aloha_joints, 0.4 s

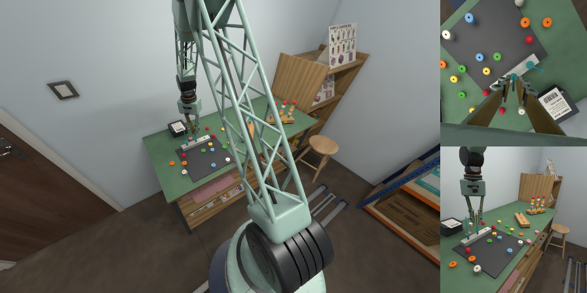R joints 7 43 103 0 34 38, 799 -99 127, 0 0 -100, 71 71 0, 20. Torso joints 155. Camera 48 167 785, 59 -37 -72, -54 -84 0
[0.127, 0.746, 1.799, -0.004, 0.596, 0.664, 0.11, 0.155]

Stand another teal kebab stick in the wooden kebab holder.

[0.127, 0.745, 1.799, -0.004, 0.598, 0.664, 0.06, 0.155]
